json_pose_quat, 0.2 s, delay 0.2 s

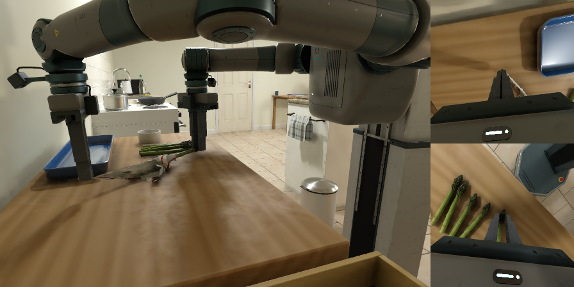R 511 -40 32, 0 0 -100, -69 72 0, 18. L 758 214 49, -3 -1 -100, 20 -98 0, 2. Base. Camera 539 742 235, -10 -96 -24, -99 11 -2
{"right": {"position": [0.511, -0.040, 0.032], "rotation": [0.000, -0.371, 0.929, 0.002], "gripper": 0.018}, "left": {"position": [0.758, 0.214, 0.049], "rotation": [0.002, 0.995, 0.099, -0.017], "gripper": 0.002}, "base": [0.000, 0.000, 0.000]}

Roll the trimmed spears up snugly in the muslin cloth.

{"right": {"position": [0.505, -0.044, 0.033], "rotation": [0.000, -0.371, 0.928, 0.002], "gripper": 0.013}, "left": {"position": [0.763, 0.220, 0.049], "rotation": [0.002, 0.995, 0.099, -0.016], "gripper": 0.000}}
